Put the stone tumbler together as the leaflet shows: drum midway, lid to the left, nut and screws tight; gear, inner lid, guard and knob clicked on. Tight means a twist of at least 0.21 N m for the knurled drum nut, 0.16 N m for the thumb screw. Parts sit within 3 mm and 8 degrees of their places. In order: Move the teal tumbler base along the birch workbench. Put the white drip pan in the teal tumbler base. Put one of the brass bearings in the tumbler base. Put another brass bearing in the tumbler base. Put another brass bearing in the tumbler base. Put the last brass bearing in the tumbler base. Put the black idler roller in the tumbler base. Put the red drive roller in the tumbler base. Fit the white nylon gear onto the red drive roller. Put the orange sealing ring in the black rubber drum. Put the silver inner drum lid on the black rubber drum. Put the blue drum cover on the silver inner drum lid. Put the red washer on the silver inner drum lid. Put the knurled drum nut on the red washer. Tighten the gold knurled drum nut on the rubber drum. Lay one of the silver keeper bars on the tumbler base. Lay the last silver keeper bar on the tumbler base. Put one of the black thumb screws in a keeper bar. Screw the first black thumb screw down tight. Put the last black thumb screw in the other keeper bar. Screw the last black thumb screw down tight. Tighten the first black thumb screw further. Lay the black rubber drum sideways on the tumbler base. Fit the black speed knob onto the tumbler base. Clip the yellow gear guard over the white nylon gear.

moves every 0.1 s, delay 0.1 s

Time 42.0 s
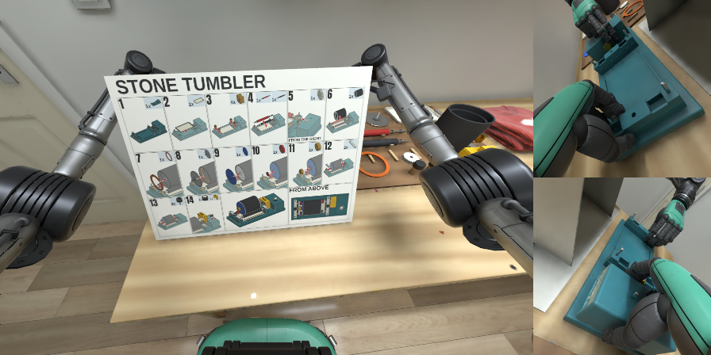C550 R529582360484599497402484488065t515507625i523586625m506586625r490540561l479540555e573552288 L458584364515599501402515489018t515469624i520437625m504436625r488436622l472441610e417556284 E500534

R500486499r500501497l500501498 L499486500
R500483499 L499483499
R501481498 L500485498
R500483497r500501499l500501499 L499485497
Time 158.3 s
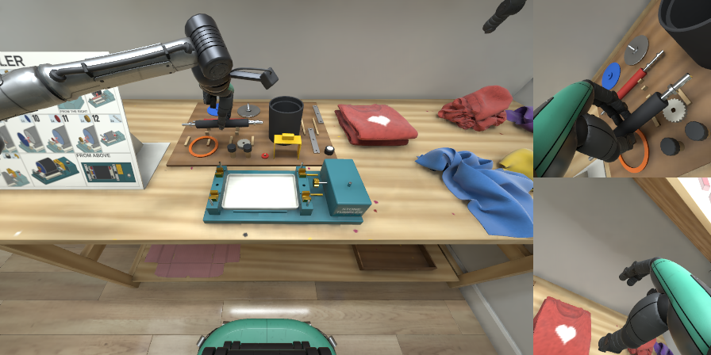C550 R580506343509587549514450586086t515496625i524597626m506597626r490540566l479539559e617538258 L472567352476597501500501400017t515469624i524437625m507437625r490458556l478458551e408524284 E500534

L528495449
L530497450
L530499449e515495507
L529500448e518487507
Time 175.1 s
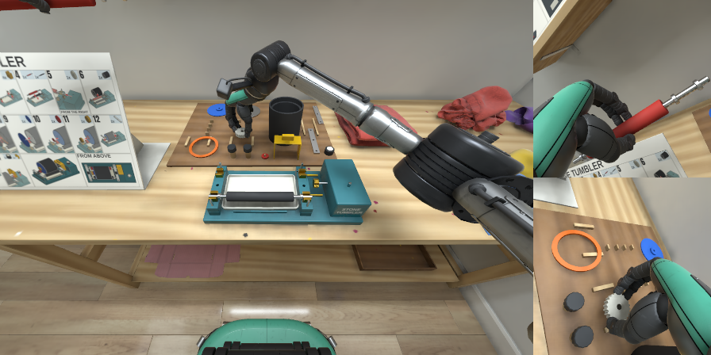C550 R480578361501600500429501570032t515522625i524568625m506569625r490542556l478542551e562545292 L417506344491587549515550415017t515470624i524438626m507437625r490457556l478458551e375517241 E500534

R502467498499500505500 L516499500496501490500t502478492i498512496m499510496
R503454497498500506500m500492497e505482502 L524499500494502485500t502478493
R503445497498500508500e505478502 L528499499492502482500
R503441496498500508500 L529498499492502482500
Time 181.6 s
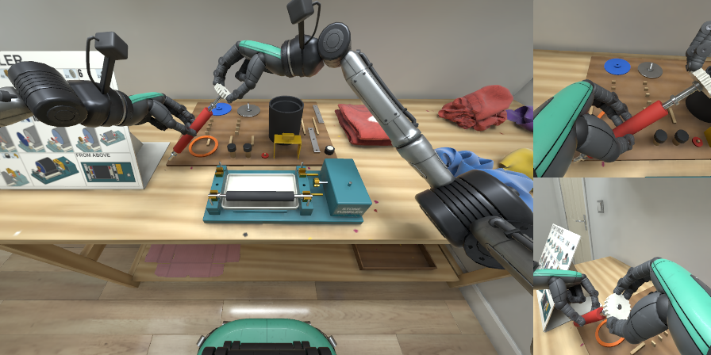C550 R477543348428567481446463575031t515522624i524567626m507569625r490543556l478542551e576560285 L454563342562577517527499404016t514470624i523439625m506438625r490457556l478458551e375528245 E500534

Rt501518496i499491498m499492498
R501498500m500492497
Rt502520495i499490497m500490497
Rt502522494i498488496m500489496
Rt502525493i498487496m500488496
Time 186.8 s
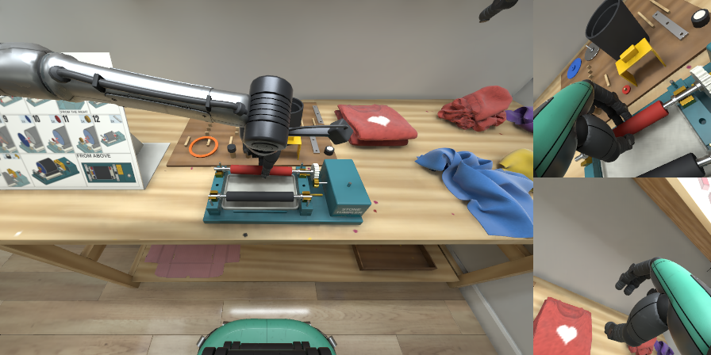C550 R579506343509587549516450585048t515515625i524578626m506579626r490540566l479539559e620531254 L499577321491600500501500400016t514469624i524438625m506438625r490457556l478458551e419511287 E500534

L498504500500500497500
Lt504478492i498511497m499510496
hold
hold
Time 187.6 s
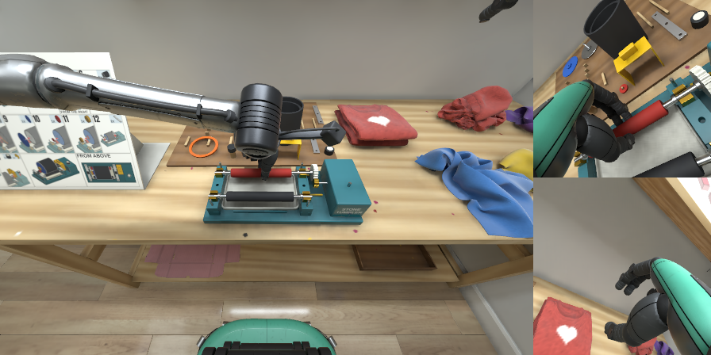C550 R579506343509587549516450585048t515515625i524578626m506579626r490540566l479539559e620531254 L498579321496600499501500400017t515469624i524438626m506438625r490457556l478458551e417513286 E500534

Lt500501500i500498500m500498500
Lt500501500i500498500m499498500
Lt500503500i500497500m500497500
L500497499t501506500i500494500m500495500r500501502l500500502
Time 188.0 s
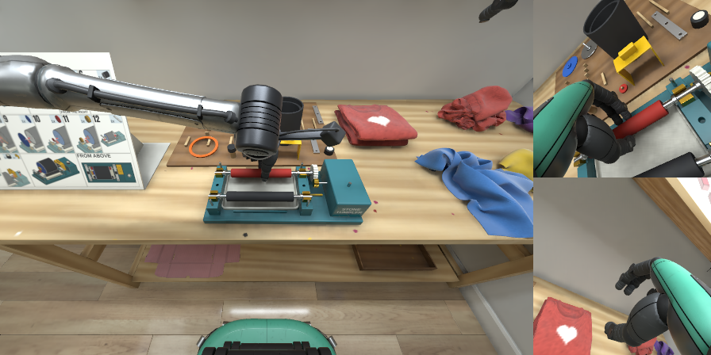C550 R579506343509587549516450585048t515515625i524578626m506579626r490540566l479539559e620531254 L498579321496600499501499400022t514472624i523435626m506435626r490457556l478458551e417513286 E500534

L500493499t501504500r500502506l500501504e500493498
L500484500t500501500i501497500r500501504l501502506
L500478500r500502506l501501503
L500477500l500500502
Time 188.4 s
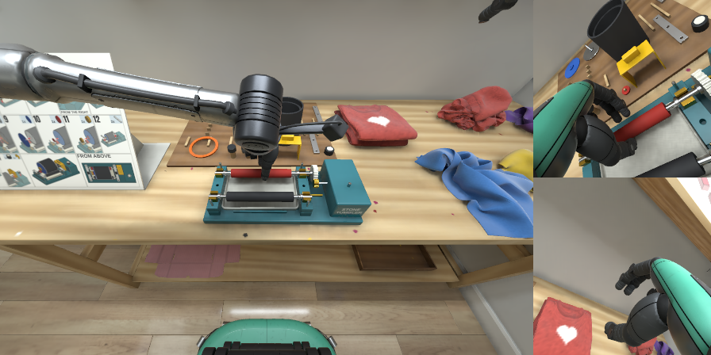C550 R579506343509587549516450585048t515515625i524578626m506579626r490540566l479539559e620531254 L499574321496600500501500400031t515476624i524430626m506431626r490459561l478460556e416510285 E500534

L500481500l500500502
L500488500r500500502
Lr500500502
Ll501500501
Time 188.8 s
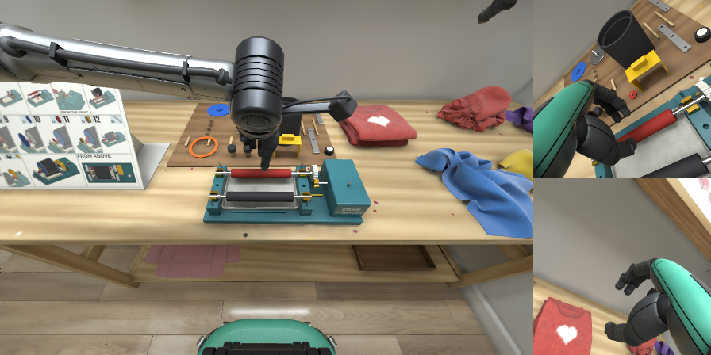C550 R579506343509587549516450585048t515515625i524578626m506579626r490540566l479539559e620531254 L499569321496600499501500400030t515476624i524430626m506430626r490460565l478460558e416509285 E500534

hold
Ll500501501
Lt500501500i499499500m500501499
Lt500509502i498490502m500509494
Lt500521502i496477501m499522478
Lt500530499i495470498m500522463l501500500
Lt500527497i494476496m500513463
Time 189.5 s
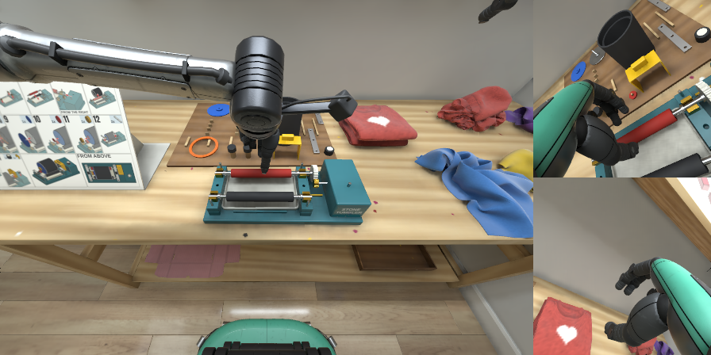C550 R579506343509587549516450585048t515515625i524578626m506579626r490540566l479539559e620531254 L499569321496600499501500400045t515491626i521413628m505448609r490460566l478461559e416509285 E500534

Li495487497m501502476
Lt501507498m501502490
Lm500501494
hold
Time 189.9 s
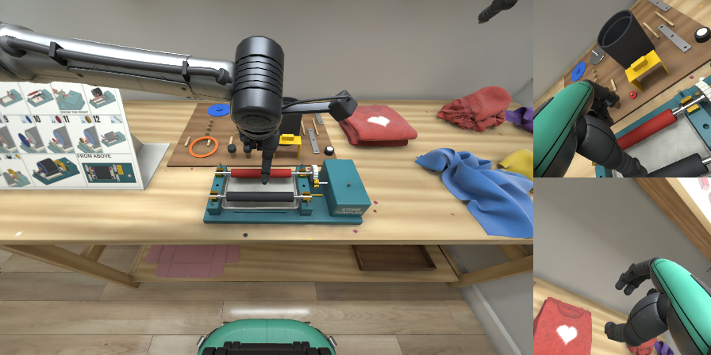C550 R579506343509587549516450585048t515515625i524578626m506579626r490540566l479539559e620531254 L499569321496600499501500400071t515512623i515395624m506456578r490460566l479461559e416509285 E500534

hold
L490502506501496499500t500492502i500502501
L478504513501493499500t500487502i500508501
L464507522502488498500t500485500i500512501e478505491
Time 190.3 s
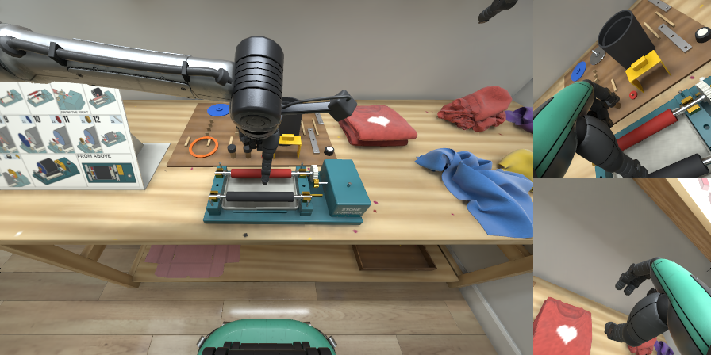C550 R579506343509587549516450585048t515515625i524578626m506579626r490540566l479539559e620531254 L496569323496600500505500400066t515508624i515398625m506456574r490460566l479461559e413510284 E500534

L455509528503485497500t500488495i500512496e474507488
L451510531504483497500t500490489i500511490e473508487
L450510531504483497500t500489484i500512483
L451511530503483497500t501490487i501511487
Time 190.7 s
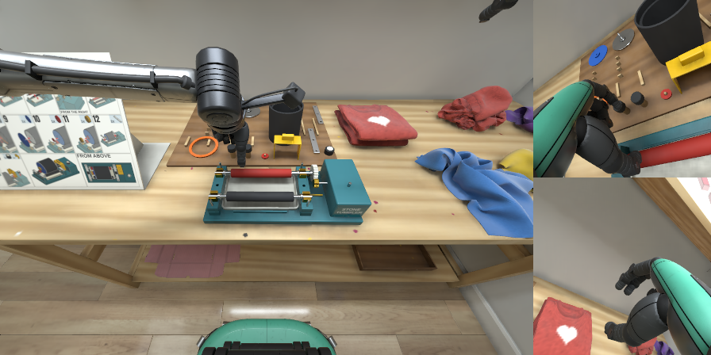C550 R579506343509587549516450585048t515515625i524578626m506579626r490540566l479539559e620531254 L479573334500600504525504403039t516490617i515416618m506456574r490460566l479461559e403513279 E500534

L451511530503483497500t501488493i501510493
L455513528503485497500t501490497i502510498e486508491
L462514523503487498500t501489499i501511499e491506494
L477515514502492499500i501505500e496506498
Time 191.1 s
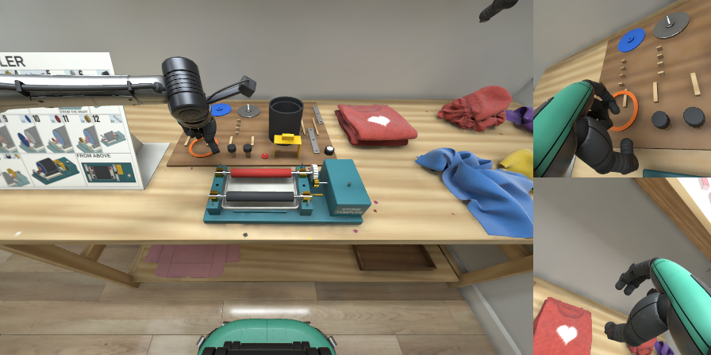C550 R579506343509587549516450585048t515515625i524578626m506579626r490540566l479539559e620531254 L462577345503600507544505410021t517478607i517428608m506456574r490460566l479461559e398516276 E500534

L491515506t500495500i500504500e499507501
L499509501t499505500e500504501
L500503500t500502499i501507498m500500498r500500498l500500499e499503500
Lt501500500i500502500m501500500r501500500l500500501
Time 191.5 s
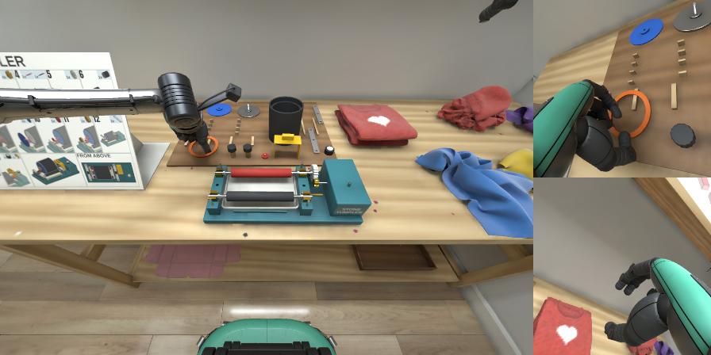C550 R579506343509587549516450585048t515515625i524578626m506579626r490540566l479539559e620531253 L456583349503600509550506414012t517473606i518435608m506457574r490460566l479461559e396519275 E500534

L500500499t501497500m500500501l500500501
Lt500499500i500500501r500500501
L500502500t500498500i500499500
L500507500
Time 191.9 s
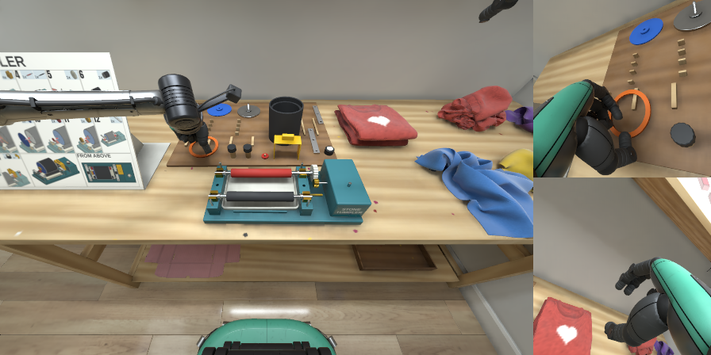C550 R579506343509587549516450585048t515515625i524578626m506579626r490540566l479539559e620531254 L456583349503600509550506414010t518471606i518437608m506457574r490460566l479461560e396519275 E500534

L500513499
L500517499
L500519499
L500517500
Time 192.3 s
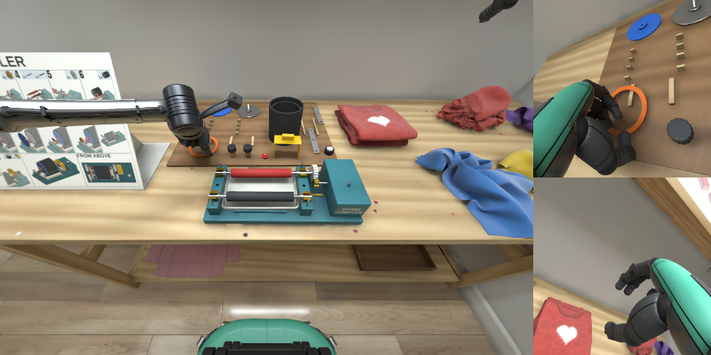C550 R579506343509587549516450585048t515515625i524578626m506579626r490540566l479539559e620531254 L456588349503600509550506414009t518470606i518436608m506457574r490460566l478461560e397522276 E500534

L500513500
L500509500
L500505499t500495500i500505500
L500502499
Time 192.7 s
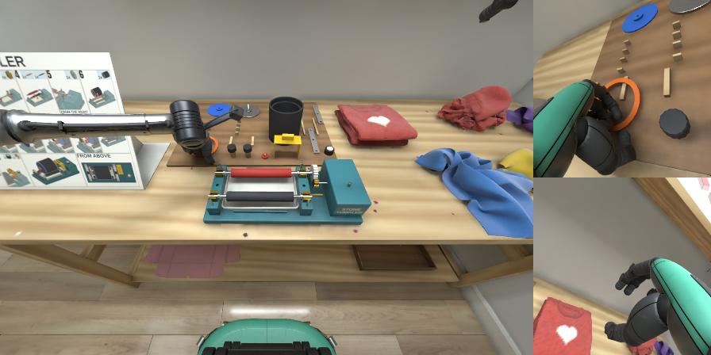C550 R579506343509587549516450585048t515515625i524578626m506579626r490540566l479539559e620531254 L456593349503600509550506414009t518470606i518436608m506457574r490460566l478461560e397524277 E500534

L499502500i501505500
Li501505500
Li501505500
Lt500499501i500505500
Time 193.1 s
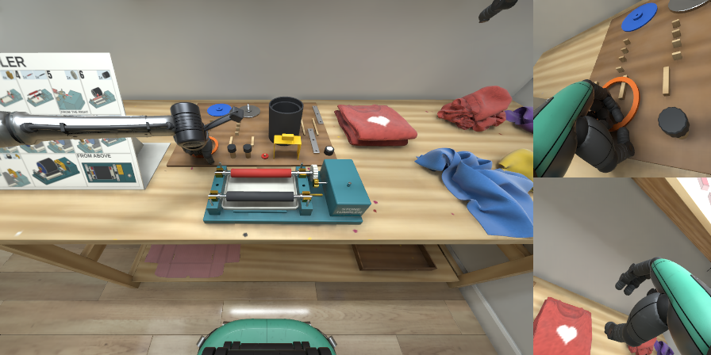C550 R579506343509587549516450585048t515515625i524578626m506579626r490540566l479539559e620531254 L456594349503600509550506414001t518465606i519442608m506457574r490460566l478461560e397524277 E500534

Lt500498501i500505500
Lt500497501
Lt500500499i500501499l500500499
Lt500498498i501503497m500500498r500500498l501500497
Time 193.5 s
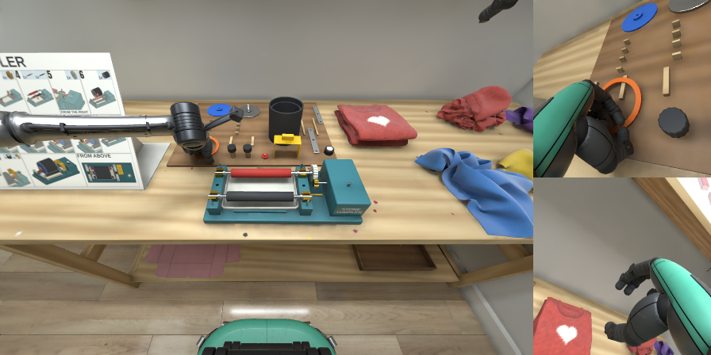C550 R579506343509587549516450585048t515515625i524578626m506579626r490540566l479539559e620531254 L456593349503600509550506414000t518464607i519446609m506457574r490460566l478461560e397524277 E500534

Lm500500497r500500497
Lt500496499i501504498m500500497r500500497l501500497
Lm500500497r500500497
Lt500497499m500500497r500500497l500500498
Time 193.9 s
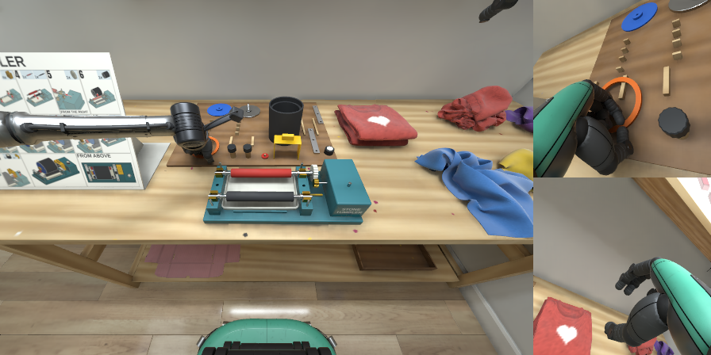C550 R579506343509587549516450585048t515515625i524578626m506579626r490540566l479539559e620531254 L455594349503600509550506414000t518464605i519447608m506457571r490460563l479461556e397524277 E500534

L500500500m500500497r500500497l500500498
L500499500
L500495499m500500497r500499498l500499498e501494500
L500491499t500498500i500503499m500499498
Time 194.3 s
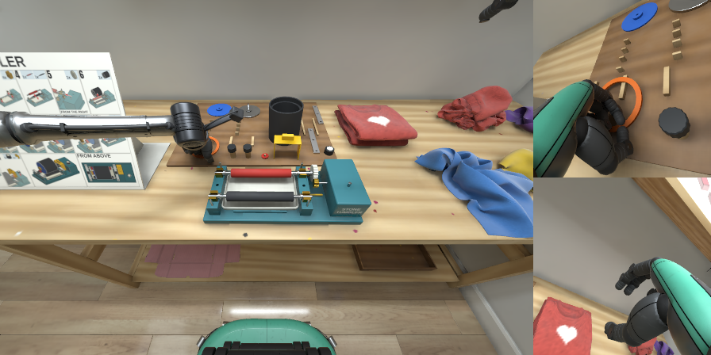C550 R579506343509587549516450585048t515515625i524578626m506579626r490540566l479539559e620531254 L455593349503600509550506414000t518464606i519447608m506457568r490460560l479461554e397523277 E500534

L500484500i500502499r500498499l500499500
L500478500m500500501r500499501
L500477500
L500482500m500500502l500500501
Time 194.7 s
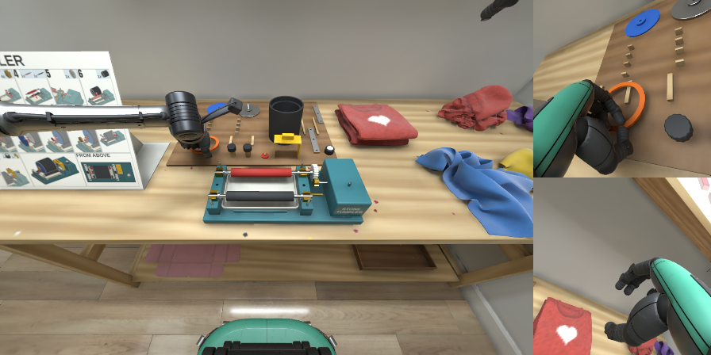C550 R579506342509587549516450585048t515515625i524578626m506579626r490540566l479539559e620531254 L455588348503600509550506414000t517464606i519447608m506456566r490459559l478459554e396521276 E500534

L500488500
hold
hold
hold
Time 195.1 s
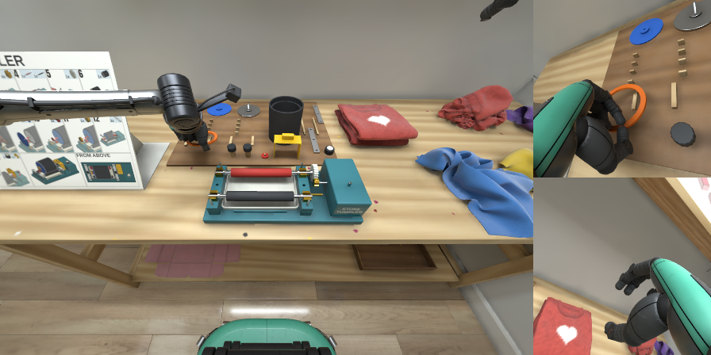C550 R579506342509587549516450585048t515515625i524578626m506579626r490540566l479539559e620531254 L455582348503600509550506414000t517464606i519447608m506456568r490459560l478459554e396519275 E500534

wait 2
L501494496499504500500
L502487493499508499500
L502478488498514498500
L503473485497517498500i501503498e482491480
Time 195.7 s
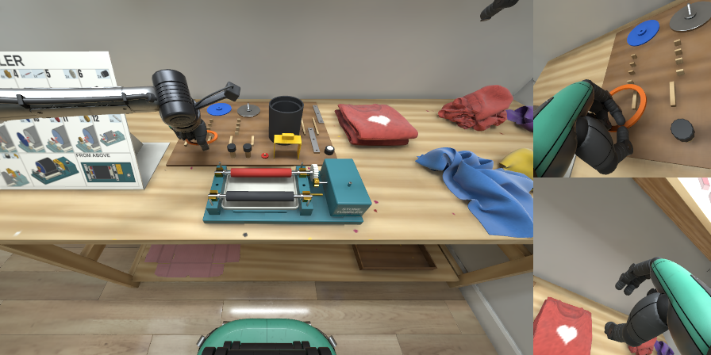C550 R579506342509587549516450585048t515515625i524578626m506579626r490540566l479539559e620531254 L456580347504600508546505411000t517464606i519447608m506456568r490459560l478459555e394519273 E500534

L503470484497519498500t501497499e483490479
L504471484497520497500i501504498m500500499
L504471484497520497500i500504498r499500499l501500499
L503471483497520497500m500500498
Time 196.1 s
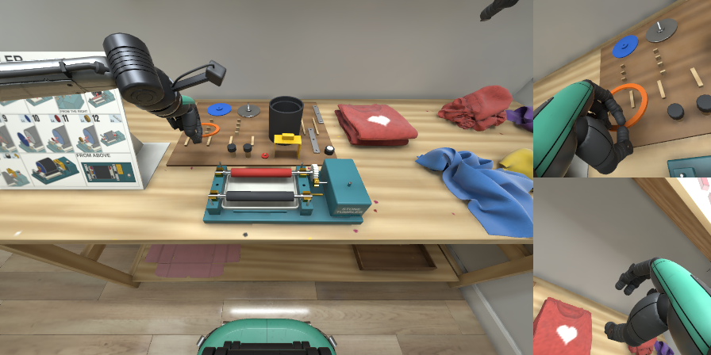C550 R579506342509587549516450585048t515515625i524578626m506579626r490540566l479539559e620531254 L457569341509600503522501402000t518464606i520447608m506456568r490459560l478459555e388516266 E500534

L503470483497519497500t501496498r500499498
L504471484497519497500m500500498l500499499
L503476487497516498500
L502483491498512498500l500500499
